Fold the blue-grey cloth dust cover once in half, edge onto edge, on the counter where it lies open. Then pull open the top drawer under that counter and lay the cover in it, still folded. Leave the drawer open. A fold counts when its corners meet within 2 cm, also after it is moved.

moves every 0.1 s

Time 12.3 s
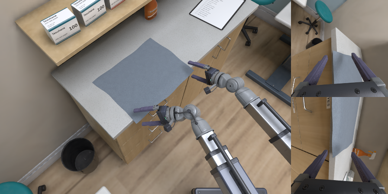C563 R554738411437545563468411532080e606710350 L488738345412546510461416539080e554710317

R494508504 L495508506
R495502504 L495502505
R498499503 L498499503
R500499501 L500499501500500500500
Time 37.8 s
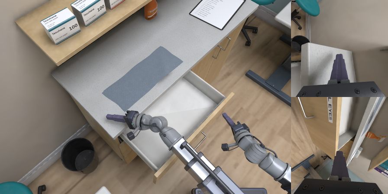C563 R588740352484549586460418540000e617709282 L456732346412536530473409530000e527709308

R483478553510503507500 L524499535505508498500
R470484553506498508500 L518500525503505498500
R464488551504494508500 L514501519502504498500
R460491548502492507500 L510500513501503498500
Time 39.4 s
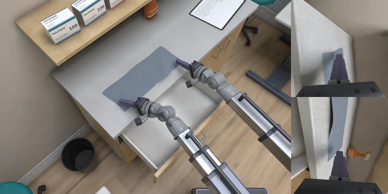C563 R536733423440538570473407527000e588709358 L468734365420540544471409529000e532709317

R484507525495493499500 L501502503499500498500
R492505513
hold
R501499499499500500500
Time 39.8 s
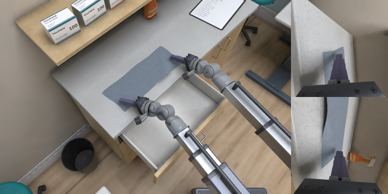C563 R531735430436542565470409529000e585709369 L467735366420542543469410530000e532709318

hold
R501499499
hold
R503500498500500499500 L503499501500501500500
R507502496499501498500 L507502503499502498500
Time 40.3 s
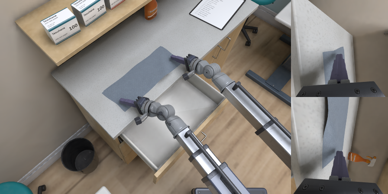C563 R531736429436542564470409530000e585709368 L468735366421542544469410530000e532709318

R509504496499502497500 L508504504498502497500
R506505497498501497500 L506506502498501497500
R502506499497500497500 L502505501497500497500
R501507500497500497500 L501506500497500497500
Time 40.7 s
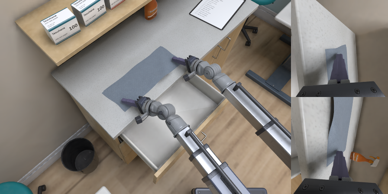C563 R533738428439547564467412533000e586709367 L469738367423546544466412534000e532709319

R501506500497500497500 L501505500497500497500
R501504500 L501504499
R503502497498500499500 L503502497
R508500493 L508500492499500499500
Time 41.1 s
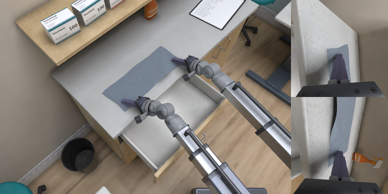C563 R534740428440549563465413535000e585709368 L470740367424549543464414535000e531709320

R513500487 L515500486
R519500482 L521500480499499500500
R522500478499499500500 L524500476
R523500476 L526500474
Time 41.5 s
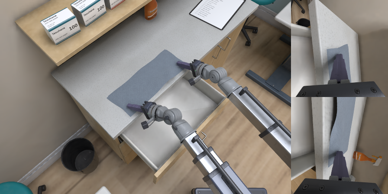C563 R540740421439549562465413535000e591709362 L477739360424549542464414536000e538709314

R520500479 L523500477499499499500
R516500484 L518500482
R511498490500499500500 L512498488500499501500
R506495495502499502500 L506495494502499502500
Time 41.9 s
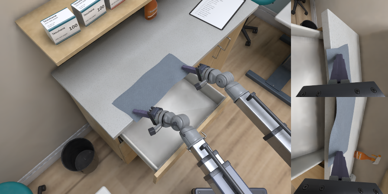C563 R545739416439549562465413535000e597708356 L484739354423549541464414535000e545708307

R506490496504500504524 L505490495504500504524
R511485493505500506500 L508485491505500506500
R518485488505500505540 L514485485505500505540
R523488486504500504540 L517488481504500503540
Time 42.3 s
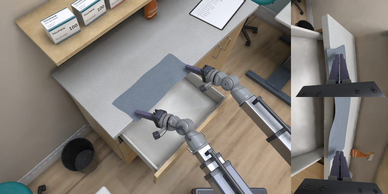C563 R550735413436542564470409529006e602709352 L487735350420541544470410530006e549709302

R520493488502500502540 L514493484502500502540
R512496494501500501540 L508497491500500501540
R504498499500500500540 L503499498500500500540
R501499500500500500540 L501499500500500500540
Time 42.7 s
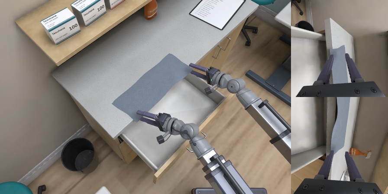C563 R554734410435540565472408528042e607709348 L490734347420540544470409529042e553709297

R500499500500500500540 L501498500500500500540
R501499500500500500534 L501498500500500500533
hold
hold
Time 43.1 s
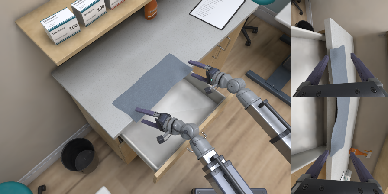C563 R554734411435540565472408528078e607709348 L490734347420540544471409529078e553709297

hold
L500499499
hold
L500499500
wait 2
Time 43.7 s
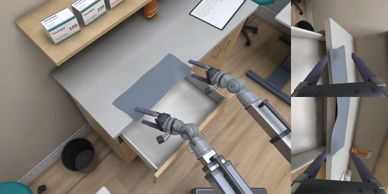C563 R554734411435540565472408528080e607709348 L489734347420540544470409529080e553709297

hold
R500505499498500498500 L500505500497500498500
R500511498495500495500 L500511500495500495500
R497515500494500494500 L498514502494500494500
R496513503495500495500 L497513504495500495500
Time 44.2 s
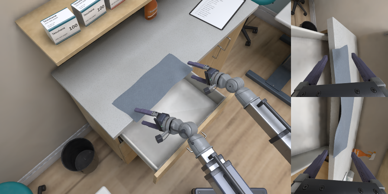C563 R553738410437546563467411532080e606708350 L489738347422546542466412533080e551708299

R495508505497500497500 L496508506497500497500
R495503505 L496503505
hold
hold
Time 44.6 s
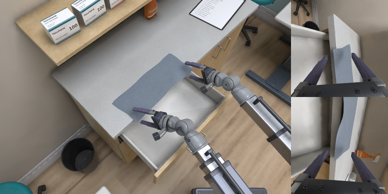C563 R551740412439549562465413535080e603709352 L487740349423549541464414536080e549709302

R501499500
R501499500500500500460 L501499500500500500460
R501499500500500500460 L501499500500500500460
R501498500500500500460 L501499500500500500460
hold
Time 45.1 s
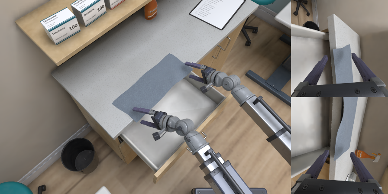C563 R551740412439549562465413535069e603709352 L487740349423549541464414536080e549709302

R501498500500500500460
R501499500500500500460
R501499500500500500460
R501499500500500500460
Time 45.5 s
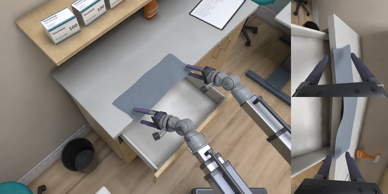C563 R551740412439549562465413535035e603709352 L487740349423549541464414536071e549709302

R500499499500500500460 L500498500500500500460
L500498500500500500460
L500498500500500500460
R501498500 L501499499500500500460
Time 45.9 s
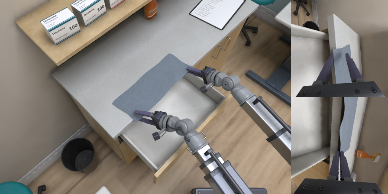C563 R551740412439549562465413534003e603709352 L487740349423549541464414536035e549709302

L501499499500500500460
hold
hold
hold
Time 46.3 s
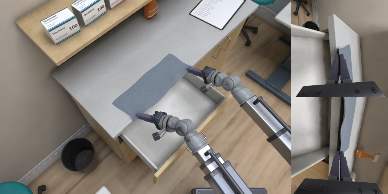C563 R551739412438548562466412534002e603709352 L487740349423549541464414536003e549709302

hold
hold
R501502500499500499500
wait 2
R501501500 L501500500
R501498500e499496501 L501497500e500496501
R501492500e499489501 L501491500e500489501
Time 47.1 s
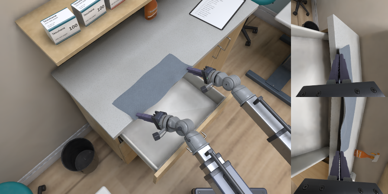C563 R551739412439549562465413534002e603709352 L487739349423549541464414535002e549709302

R501483500e499482501 L501482500e500482501
R501474500e500477500 L501474500e500477500
R501468500e501475499 L501468500e501475499
R501466500e502474498 L501466500e502474499
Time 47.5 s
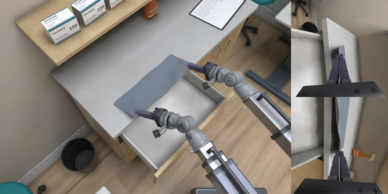C563 R551730412438548562466413534002e603701352 L487730349423548541464413535002e549701302

R501469500e501475499 L501469499e501475499
R501471499e500475499 L501471499e500475500
R501471500e500475500 L500471500e500475500
R501470499e500475499 L500470500e500475500
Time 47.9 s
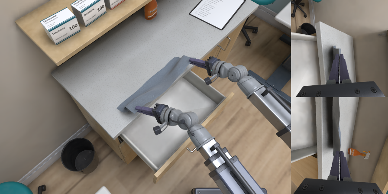C563 R551720412438548562466412534002e603691352 L487720349423548541465413535002e549691302

R501471500e500475500 L501471500e500475500
R501471500e500475500 L501472499e500475500
R500471500e500475500 L501471499e500475500
R501473500e500475500 L501473500e500475500
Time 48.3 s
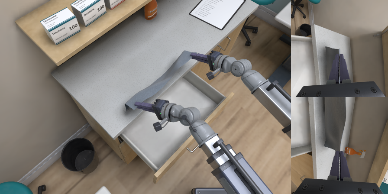C563 R551710412438548562466412534002e603681352 L487710349423548541465413535002e549681302

R501478499e498475501 L501478500e498475502
R501486499e499483501 L501486500e498483502
hold
hold
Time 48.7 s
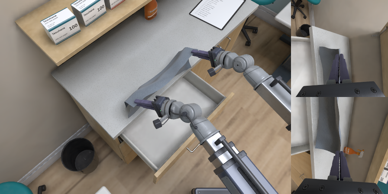C563 R551705412439550562465413535002e603674352 L487705349423550541463414536002e549674302

R501499500
hold
hold
hold
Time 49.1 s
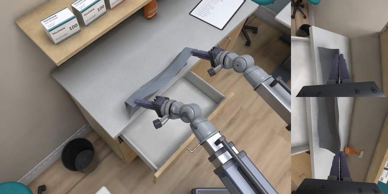C563 R551705412439549562465413535002e603674352 L487705349423550541464414536002e549674302

hold
R503498496 L502497495
R506497491501500501500 L504496490
R510495485 L507495483501500501500
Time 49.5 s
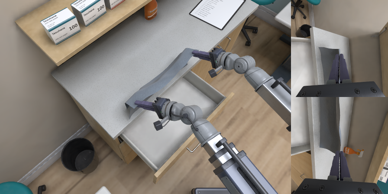C563 R552705410438549562465413534002e604674351 L488705347423549541464414535002e549674300

R511495481501500501500 L508495479501499501500
R512496480501500501500 L509496478498495503500
R511496481501500501500 L509496478495490504500
R512495481501500502500 L510496478493486505500
